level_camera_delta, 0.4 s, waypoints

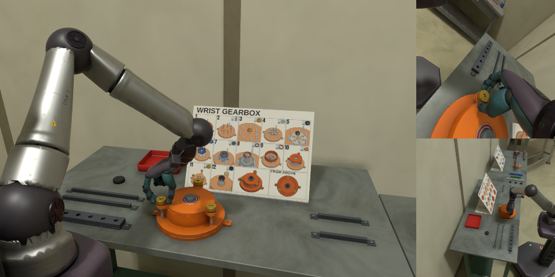R -142 500 808, 0 100 0, -96 0 27, 31, tips 15 24 124, 24 69 125, 7 70 125, -10 40 64, -21 39 58. Base. Camera 586, -1 36 93, 100 1 0

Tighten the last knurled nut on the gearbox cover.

R500499500499390500491t500506500i500496500m500496500r500500501l500500501 B500500500
